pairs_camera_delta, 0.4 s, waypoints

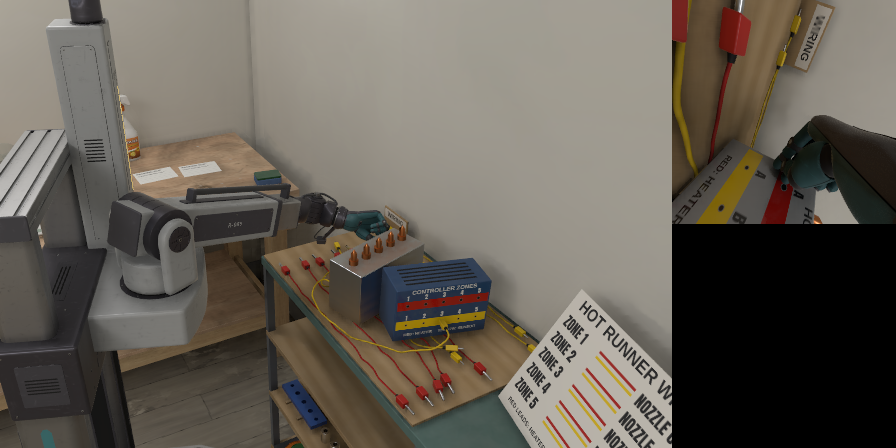R 140 59 1831, 64 63 -43, 72 -32 61, 0, tips 14 59 115, 21 49 119, 5 37 113, -8 29 68, -17 31 60. Base. Camera 1884, 1 -88 -48

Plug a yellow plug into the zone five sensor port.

position x=+14 y=+8 z=-13 rotation rx=+0.0 ry=+2.1 rz=+0.9 thumb thumb_x=+5 thumb_y=+13 thumb_z=-8 index index_x=-1 index_y=-10 index_z=-5 middle middle_x=-1 middle_y=-2 middle_z=+2 ring ring_x=+0 ring_y=+0 ring_z=-4 little little_x=+1 little_y=+0 little_z=-1 | base forward=+0 left=+0 turn_left=+0.0
